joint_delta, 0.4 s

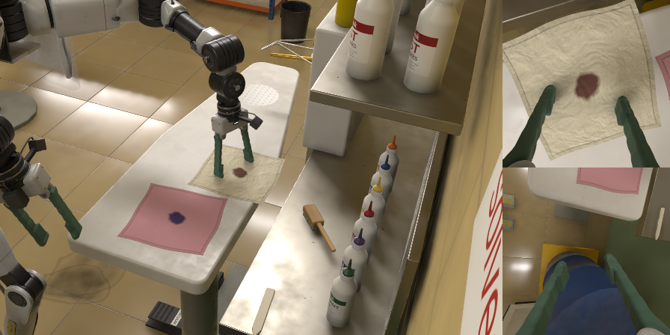R joints 143 29 -106 127 -66 0 -102, 500 -129 176, 30 17 -94, 89 31 34, 60. L joints 116 47 -103 77 -70 3 95, 653 427 17, 14 -7 -99, -43 -90 0, 99. Torso joints 489. Camera 1134 -771 991, -27 75 -61, 93 37 5

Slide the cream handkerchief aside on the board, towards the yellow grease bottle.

R500500500498500501498500 L498489492462508514462500
